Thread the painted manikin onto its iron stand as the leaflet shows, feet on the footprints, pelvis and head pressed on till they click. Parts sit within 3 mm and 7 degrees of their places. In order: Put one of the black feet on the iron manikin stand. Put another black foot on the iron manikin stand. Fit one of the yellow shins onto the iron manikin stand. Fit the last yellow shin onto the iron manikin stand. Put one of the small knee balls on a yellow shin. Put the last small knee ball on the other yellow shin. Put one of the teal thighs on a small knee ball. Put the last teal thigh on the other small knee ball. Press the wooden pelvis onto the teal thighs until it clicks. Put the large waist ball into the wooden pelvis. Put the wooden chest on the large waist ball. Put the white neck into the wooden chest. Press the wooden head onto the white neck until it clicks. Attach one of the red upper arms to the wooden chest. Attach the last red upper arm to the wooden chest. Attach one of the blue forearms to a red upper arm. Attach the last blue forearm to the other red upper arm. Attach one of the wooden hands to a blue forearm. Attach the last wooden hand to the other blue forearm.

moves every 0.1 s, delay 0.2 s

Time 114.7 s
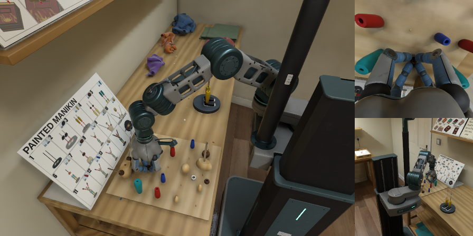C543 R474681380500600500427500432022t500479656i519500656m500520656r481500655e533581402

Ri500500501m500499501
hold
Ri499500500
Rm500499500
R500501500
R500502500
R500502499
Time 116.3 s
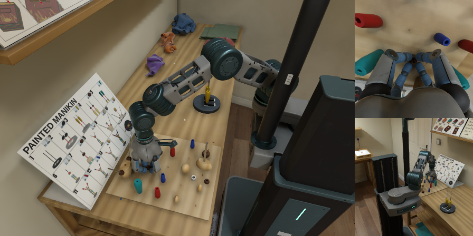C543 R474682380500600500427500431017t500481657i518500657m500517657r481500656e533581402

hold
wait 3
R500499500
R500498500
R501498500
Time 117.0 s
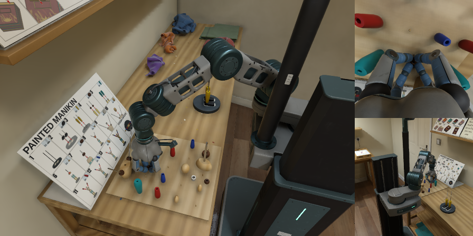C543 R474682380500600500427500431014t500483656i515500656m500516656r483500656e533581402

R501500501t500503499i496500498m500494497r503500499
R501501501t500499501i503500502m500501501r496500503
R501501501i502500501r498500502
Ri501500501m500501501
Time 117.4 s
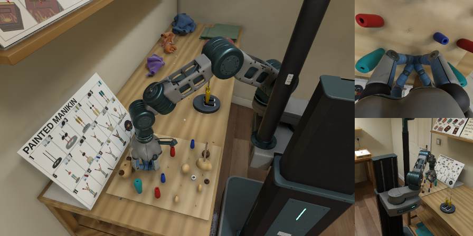C543 R474680380499600500427499431003t500488654i510500653m500509653r490500652e534580402

R500501500i499500500r501500500
hold
Rt500501500
Rm500499500
Rt500501500i499500500m500499500
Rt500499500i501500500m500501500r499500500
Rt500497500i503500500m500503500r497500500
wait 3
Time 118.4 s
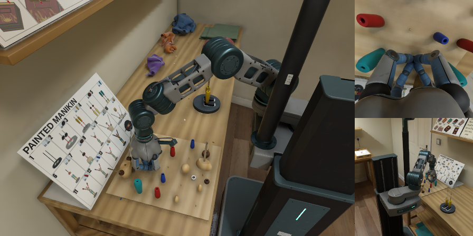C543 R474680380499600500427500431008t500485655i513500654m500511654r486500654e534580402

Ri501500500m500503500
Rm500502500
Rt500499501i502500501m500503501r499500501
Rt500497501i504500502m500504502r496500502
Rt500496501i505500502m500505502r495500502
R500502501t500497501i505500502m500505502r495500502
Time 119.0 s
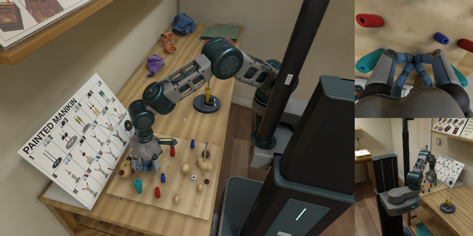C543 R474681380500600500427500431013t500483656i516500655m500515654r484500655e534580402

R500504501t500498501m500504502
R500504500i502500501
hold
hold
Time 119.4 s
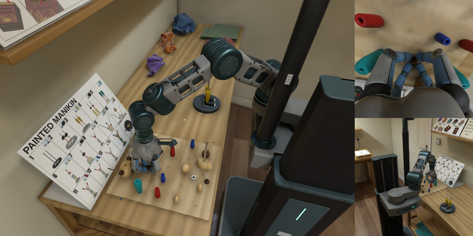C543 R474682380500600500427500432022t500479657i520500657m500520657r480500657e533581402

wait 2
Rt500505500i496500500m500495500r504500500
hold
Rt500505500i496500500m500495500
Rt500499500i496500500m500499500r504500500
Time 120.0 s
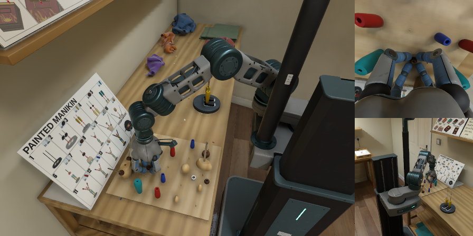C543 R474682380500600500427500431019t500481657i520500657m500519658r481500657e533581402

Rt500501500i499500500m500498499r501500500
Rt500501499
hold
Ri499500499
hold
R500502500
R500504500
R500505500
R500507500
hold
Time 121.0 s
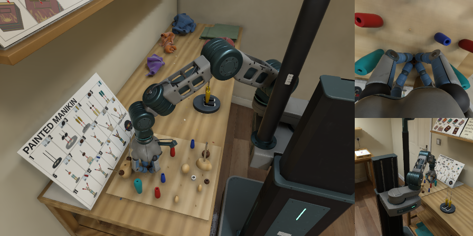C543 R474682380499600500427499431016t500482657i518500657m500518658r482500657e533581402

R500507500
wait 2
R500505500
R500503500
R500501500
R500499500
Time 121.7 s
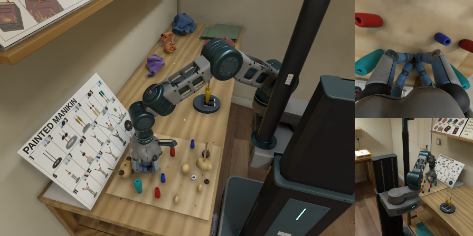C543 R474682380499600500427500432016t500482657i518500657m500518657r482500657e533581402

R499498500
R500496500r501500499
hold
hold
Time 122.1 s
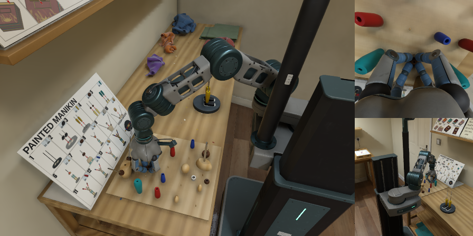C543 R474681380500600500427500432017t500482657i518500657m500518658r482500658e533581402

R500500500
hold
hold
R500498500
R500496501
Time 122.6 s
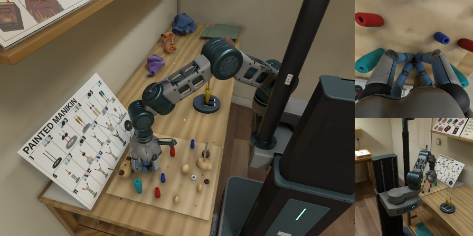C543 R474681380500600500427500431017t500482657i518500657m500518658r482500657e533581402

R501493501
R501492501
R501492499
R500492499
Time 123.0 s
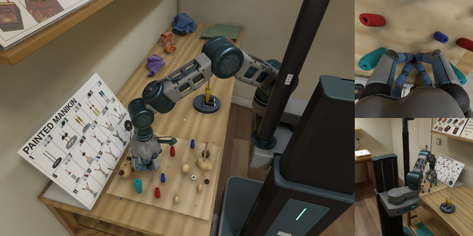C543 R474679380500600500427500431017t500482657i518500657m500518658r482500657e534580403

R500492499
R500493500
hold
hold
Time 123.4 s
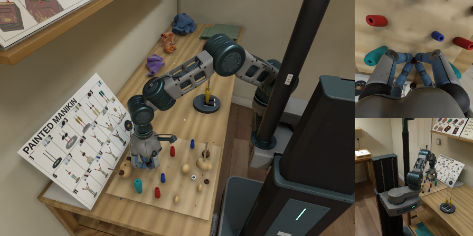C543 R474675380499600500427500431017t500482657i518500657m500518658r482500657e535578403

hold
R501495501
R501490501
R502483501
R503478500
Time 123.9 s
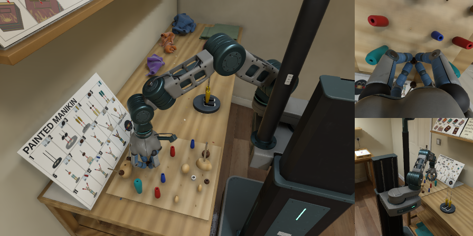C543 R474674380500600500427500431017t500482657i518500657m500518658r482500657e535577403

R505472500
R506469501
R505467503
R505468505
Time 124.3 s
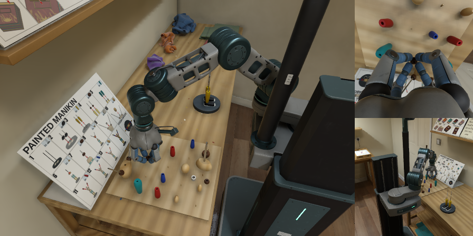C543 R475665380499600500427499431017t500482657i518500657m500518658r482500657e538573404

R506468506
R508467508500499499500
R511463512
R513460516
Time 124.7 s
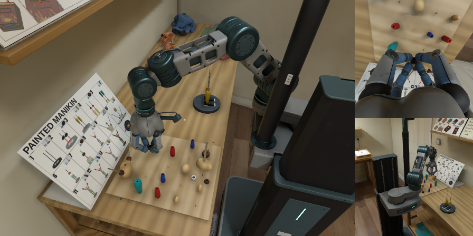C543 R478652382499600500427499432017t500482657i518500657m500518658r482500657e543567407

R517459521
R519461526r501501500
R522468533r501501500
R524477538500501499500r501501500
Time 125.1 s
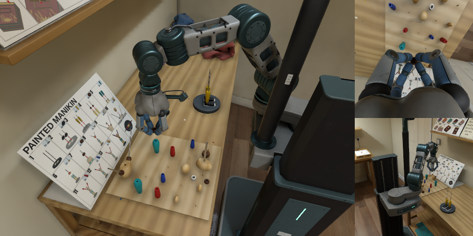C543 R484633390499600500428499431017t500482657i518500657m500518658r482500657e554558414

R526488541
R526495543
R526497544500501500500
R526496545
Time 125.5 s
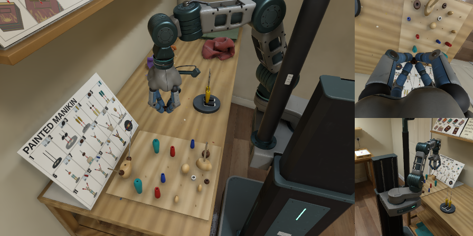C543 R494625406500600500427499431017t500482657i518500657m500518658r482500657e566552425

R526498545
R526500545r501501499
R526500545500501499500r501501499
R526499545
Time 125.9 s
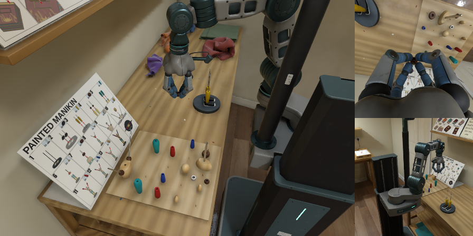C543 R504624423499600499427499432017t500482657i518500657m500518658r482500657e575550433

R526499543r501501500
R526499542501501499500m500497499r501501500
R527500543r501501500
R528501544r501501500
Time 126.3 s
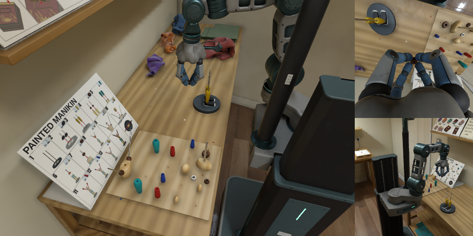C543 R515624442499600499426499433017t500482657i518500657m500518658r482500657e586548441

R527501545500501500500m500498499
R526502545
R523502543
R521502541t500504501i496500501m500497501r504500501
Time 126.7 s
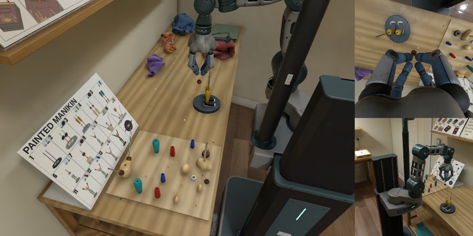C543 R526624461500600500425499434014t500483657i517500657m500516657r483500657e596547446

R519503536501501500500
R517505530t500504500i496500500m500496500r505500500
R512510520t500506500i494500500m500495500r506500500
R508515512t500506500i494500500m500495500r506500500
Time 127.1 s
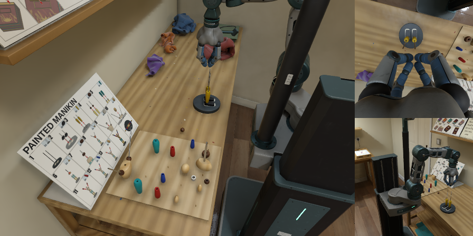C543 R536625480500600500425500434008t500486658i514500658m500513658r486500658e601547452

R504515506t500506500m500495500r506500500
R502511502t500504499i495500499r505500499
R500506500t500505498i495500497m500495498r506500497
R500502499i494500497
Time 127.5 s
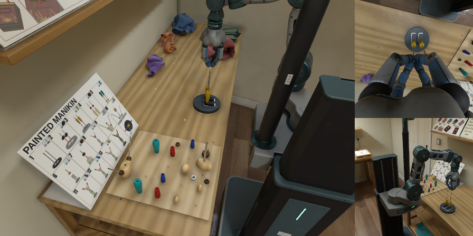C543 R539630485500600500425500434003t500489659i512500659m500511659r488500659e601548453

Rr506500497
hold
R500499500
R500496499t500503498i496500498m500497498r504500498
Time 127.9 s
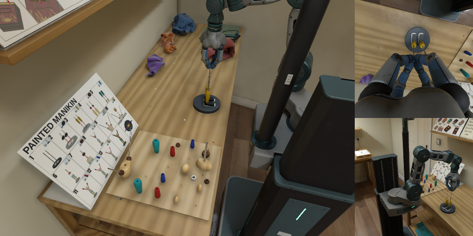C543 R539632485500600500425500434002t500490659i512500659m500511659r488500659e601548453

R499492498t500500498i499500498m500500498r501500498
R497487493t500489498i512500499m500513499r488500499
R494486488t500497499i501500499m500502499r498500498
R491491480500502500500t500488499i511500499m500511499r489500499
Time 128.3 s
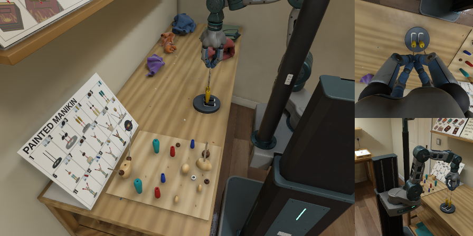C543 R539630484500600500425500434003t500489659i512500659m500511659r488500659e601548453

R488497474500503500500t500492500
R484502468499504500500
R481504463499504500500m500504500
R478505459500504500500
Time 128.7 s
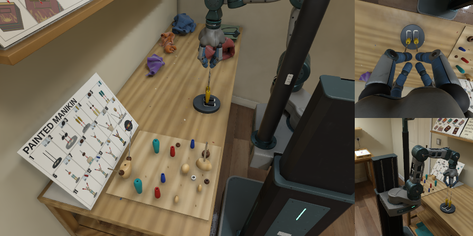C543 R535627477499600501423500436023t500479657i521500658m500521657r479500658e601547450

R475506456500504500500
R476506454500504500500
R477505453499504500500
R477504453499504500500
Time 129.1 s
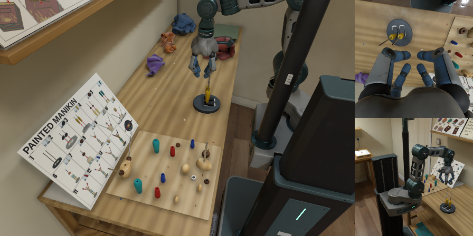C543 R526629459500600500419500441030t500475658i524500657m500524657r476500658e595547446

R476504454500505500500
R476506455500505500500
R477508456500504501500
R479513458499505501500
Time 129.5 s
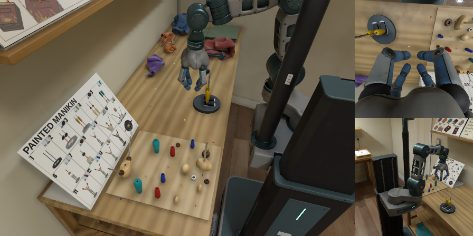C543 R516631440500600500415500447030t500475658i524500657m500524657r476500658e586548440

R481519460499505500500
R485527464500503500500
R490535470
R494539479
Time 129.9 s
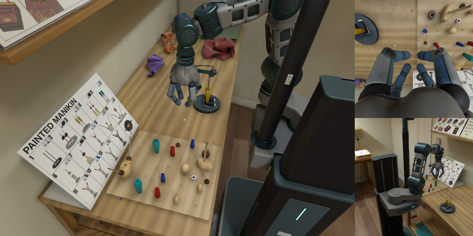C543 R507636421500600500412500453030t500475658i524500657m500524657r476500658e575550433

R496541488
R497540493
R498536495
R499530496
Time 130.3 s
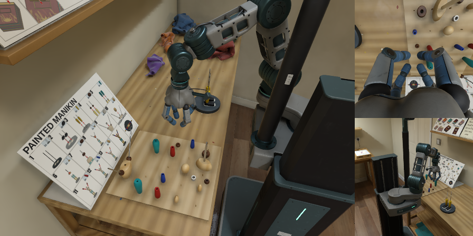C543 R504652412501600501411501454030t500475658i524500657m500524657r476500658e565554427

R500525496
R500521497
R500519498
R500520499
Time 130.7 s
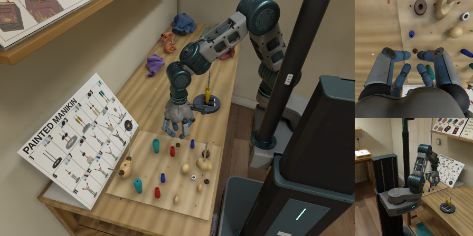C543 R503666409500600500411500454030t500475658i524500657m500524657r476500658e559558424

R499521499e488506495
R499517500
R499511501
hold
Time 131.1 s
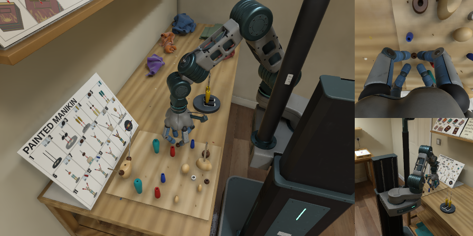C543 R503675409500600500411500454030t500475658i524500657m500524657r476500658e554561422

R500501500
hold
hold
R501501500
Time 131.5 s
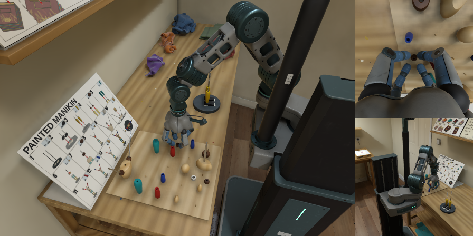C543 R502678409500600500411500454030t500475658i524500657m500524657r476500658e552562422

R500503500t500501500i499500500r501500500
R499506500m500499500
R499508500
R499507499t500504498i495500498m500494498r506500497
R500505499t500501500i499500500m500501500r501500500
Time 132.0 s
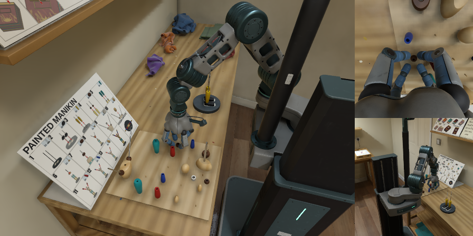C543 R502679409500600500411500454029t500476658i524500657m500524657r476500658e551563422

R500504500t500503499i496500498m500496498r505500498
R500503501t500498501i502500501m500502501r498500501
Rt500503499i495500499m500495499r504500499
Rt500506497i490500496m500490496r509500496
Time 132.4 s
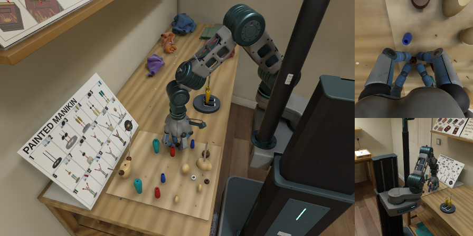C543 R502682408500600500411500454025t500478657i522500657m500522657r479500657e550564421

Rt500509496i486500494m500486494r514500494
Rt500498502i503500502m500503502r496500502
Rt500495503i506500503m500507504r494500503
R501501500i508500503m500509504r492500503
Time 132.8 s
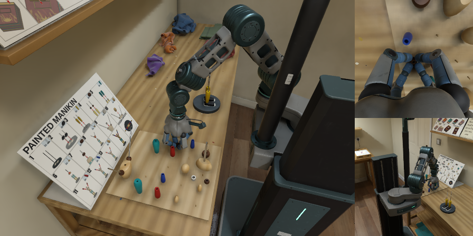C543 R502682409500600500411500454014t500482655i516500655m500515654r484500655e550564421

Rt500503501i504500502m500499502r496500502
Rt500505500i501500500m500496500r499500500
Rm500495500
Rt500506500m500494500
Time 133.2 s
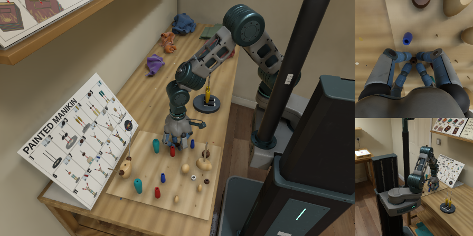C543 R502682409500600500411500454023t500479658i522500658m500521658r478500658e550564421

Rt500501499i498500499m500498499r502500499
Rt500501499
Rm500498498
hold
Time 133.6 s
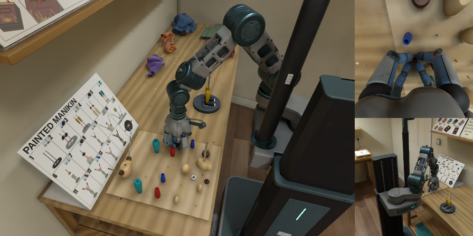C543 R502682409500600500411500454016t500483659i522500657m500518659r478500657e550564421

R501498501
R501493501
R500487500
R500482500
